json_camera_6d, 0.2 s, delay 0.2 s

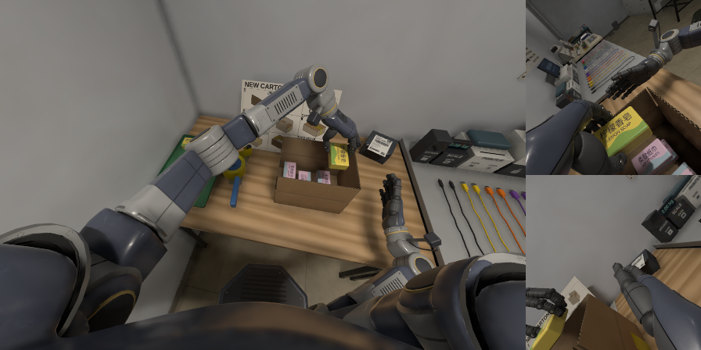R 348 44 575, -64 -64 43, 77 -53 36, 29, tips 55 104 75, 26 143 96, 5 153 102, -18 145 97, -40 123 85. L 237 -80 575, 6 60 80, -95 -20 22, 49, tips 15 -26 124, 21 -91 126, 4 -89 125, -12 -87 122, -27 -88 109. Base. Head 3 56. Camera 1435, 0 -56 -83
{"right": {"position": [0.348, 0.044, 0.575], "rotation": [0.000, -0.557, -0.830, 0.770, -0.530, 0.356], "gripper": 0.029, "thumb": [0.055, 0.104, 0.075], "index": [0.026, 0.143, 0.096], "middle": [0.005, 0.153, 0.102], "ring": [-0.018, 0.145, 0.097], "little": [-0.040, 0.123, 0.085]}, "left": {"position": [0.237, -0.080, 0.575], "rotation": [-0.294, 0.778, -0.556, -0.954, -0.202, 0.221], "gripper": 0.049, "thumb": [0.015, -0.026, 0.124], "index": [0.021, -0.091, 0.126], "middle": [0.004, -0.089, 0.125], "ring": [-0.012, -0.087, 0.122], "little": [-0.027, -0.088, 0.109]}, "base": [0.000, 0.000, 0.000], "head": [0.060, 0.978]}

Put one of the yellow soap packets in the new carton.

{"right": {"position": [0.348, 0.043, 0.575], "rotation": [-0.001, -0.556, -0.831, 0.770, -0.531, 0.354], "gripper": 0.029, "thumb": [0.055, 0.104, 0.075], "index": [0.027, 0.144, 0.097], "middle": [0.005, 0.153, 0.102], "ring": [-0.017, 0.145, 0.098], "little": [-0.040, 0.123, 0.086]}, "left": {"position": [0.240, -0.039, 0.638], "rotation": [-0.294, 0.777, -0.556, -0.954, -0.203, 0.221], "gripper": 0.034, "thumb": [0.017, -0.062, 0.109], "index": [0.021, -0.070, 0.126], "middle": [0.004, -0.074, 0.123], "ring": [-0.013, -0.081, 0.121], "little": [-0.027, -0.088, 0.109]}, "base": [0.000, 0.000, 0.000], "head": [0.061, 0.978]}
